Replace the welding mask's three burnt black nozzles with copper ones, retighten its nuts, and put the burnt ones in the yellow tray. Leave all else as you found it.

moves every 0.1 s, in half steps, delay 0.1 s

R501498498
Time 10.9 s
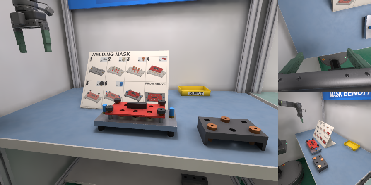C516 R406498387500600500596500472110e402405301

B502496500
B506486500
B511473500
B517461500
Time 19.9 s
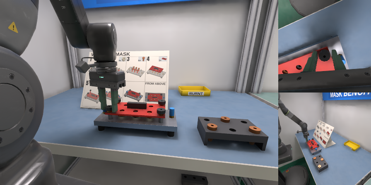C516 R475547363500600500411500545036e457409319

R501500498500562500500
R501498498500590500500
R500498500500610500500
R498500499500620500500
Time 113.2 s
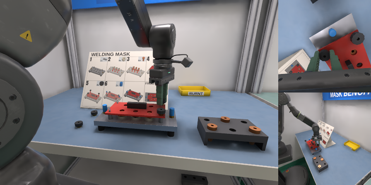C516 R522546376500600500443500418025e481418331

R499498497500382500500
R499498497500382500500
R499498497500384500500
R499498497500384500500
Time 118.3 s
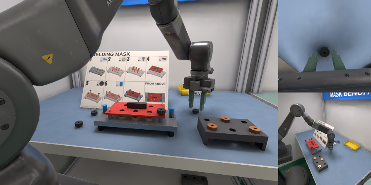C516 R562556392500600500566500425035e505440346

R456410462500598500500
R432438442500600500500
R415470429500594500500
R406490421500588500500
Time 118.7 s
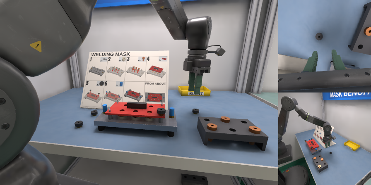C516 R553538385500600500505500400035e496426335

R403496418500586500500
R404498419500584500500
R408500422500582500500
R421504430499572502500
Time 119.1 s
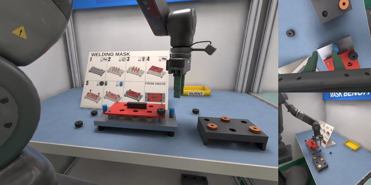C516 R533537368501600500444501417035e483415323

R434506443499558502500
R456510462500538500500
R474510478500522500500
R489508491
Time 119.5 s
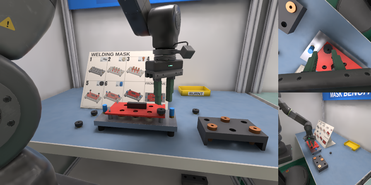C516 R519539356501600500415501448035e476410315

hold
hold
hold
hold
R500514500
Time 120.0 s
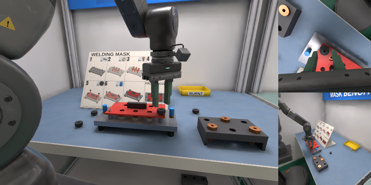C516 R518540355500600500413500451035e475410315

R500530500
R498534499
R498528499
R498516499
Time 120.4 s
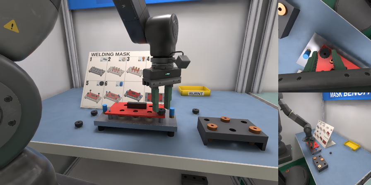C516 R518545355500600500413500451035e478411319

hold
hold
R499498497500502500465
hold
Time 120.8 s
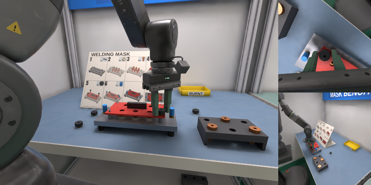C516 R518547355500600500413500451035e479412320

hold
hold
hold
hold
R498500499502470501500
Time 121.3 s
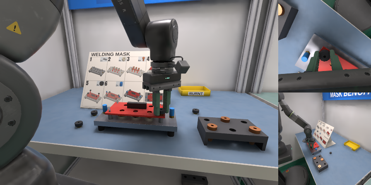C516 R518547355500600500412500452026e479412320

R498500499502438501500
R498500499500412500500
R498500499500394500500
R498500499500386500500
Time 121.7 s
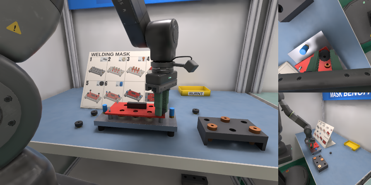C516 R518547355500600500446500416026e479412320

R498500499500384500500
R498500499500382500500
R498500499500382500500
R497500498500384500500
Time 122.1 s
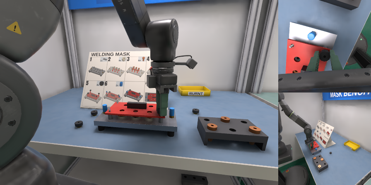C516 R518547355500600500528500404026e479412320

R497500498500384500500
R497500498500384500500
R498500496500384500500
R499500497500382500500
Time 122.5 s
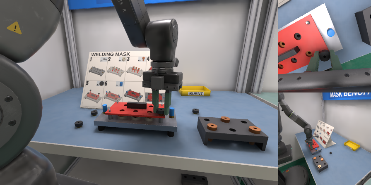C516 R518547356500600500591500458026e479412320

R499500497500382500500
R499500497500384500500
R499500497500384500500
R499500497500384500500
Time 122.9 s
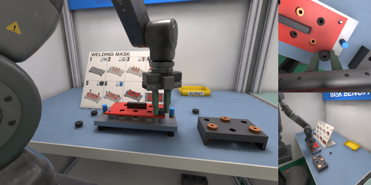C516 R518547356500600500591500542026e479412320

R499500497500382500500
R499500497500382500500
R499500497500384500500
R501500498500384500500
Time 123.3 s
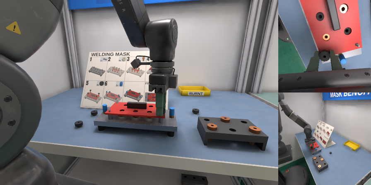C516 R518547355500600500527500596026e478412320

R501500498500386500500
R501500498500402500500
R501500498500424500510
R501500498500458500500
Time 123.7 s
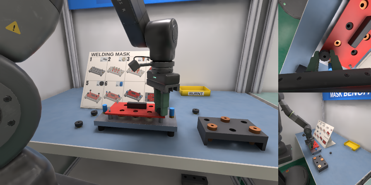C516 R518547355500600500453500588026e479412320

R501500498500486500500
R500500500500498500500
hold
hold
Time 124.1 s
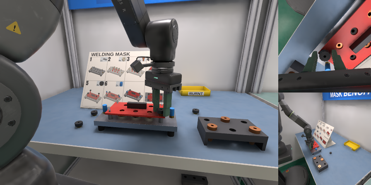C516 R518547355500600500442500582036e479412320

hold
hold
R499498497500530500500
R499498497500562500500
R498498499500592500500
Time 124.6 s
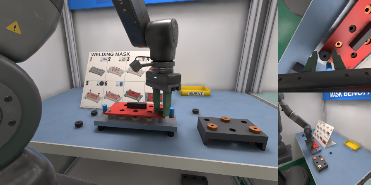C516 R518547355500600500455500589036e479412320

R498500499500610500500
R498500499500618500500
R498500499500622500500
R500498500498622499500
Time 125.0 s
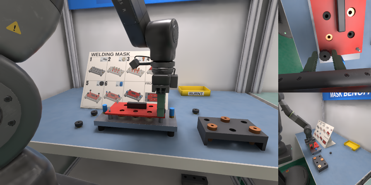C516 R518547355500600500533500594036e479412320

R500498500498620499500
R498500499500620500500
R498500499500622500500
R498498499500622500500
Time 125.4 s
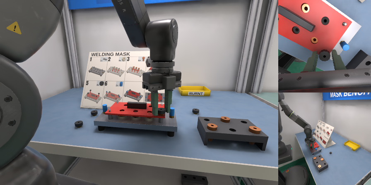C516 R518547355500600500590500544036e479412320

R498498499500620500500
R499500497500620500500
R499500497500622500500
R498498499500622500500
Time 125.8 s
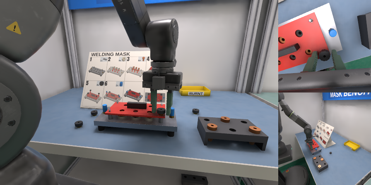C516 R518547355500600500585500447036e479412320

R498498499500620500500
R498500499500620500500
R498500499500622500500
R498498499500622500500
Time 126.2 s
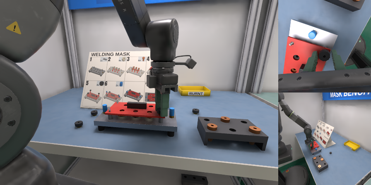C516 R518547355499600500512500401036e479412320

R500498500501620498500
R500500500501620498500
R498500499500622500500
R498498499500622500500
